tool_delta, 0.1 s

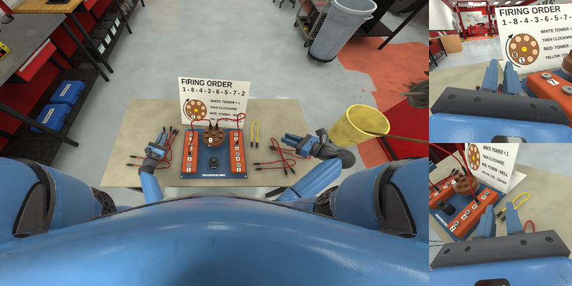R 348 611 339, -61 44 66, 73 0 68, 23. L -288 708 417, 29 -9 95, 93 26 -26, 16. Base. Head 0 63. Camera 832, 0 89 45, 100 0 0

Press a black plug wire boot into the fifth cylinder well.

R500500500 L485499484482487505500 B500500500
